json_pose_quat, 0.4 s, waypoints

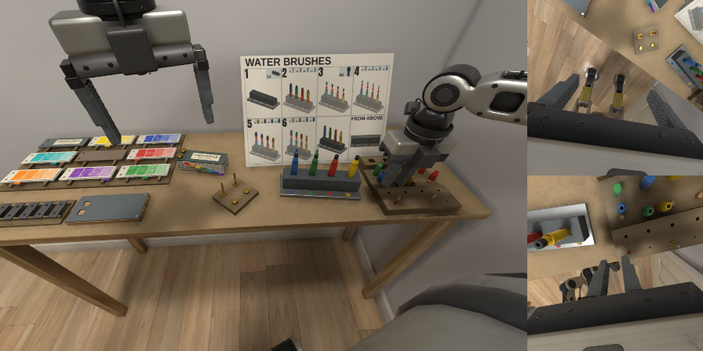R 303 -440 94, 0 0 -100, -37 -93 0, 22. L 403 -15 292, 0 0 -100, 0 -100 0, 110. Camera 114 -33 447, 65 -29 -71, -41 -91 0
{"right": {"position": [0.303, -0.440, 0.094], "rotation": [0.001, -0.982, 0.188, -0.001], "gripper": 0.022}, "left": {"position": [0.403, -0.015, 0.292], "rotation": [0.000, 1.000, 0.000, 0.000], "gripper": 0.110}}

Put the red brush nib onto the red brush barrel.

{"right": {"position": [0.281, -0.461, 0.074], "rotation": [0.001, -0.984, 0.178, 0.000]}, "left": {"position": [0.403, -0.016, 0.292], "rotation": [0.000, 1.000, 0.001, 0.000]}}
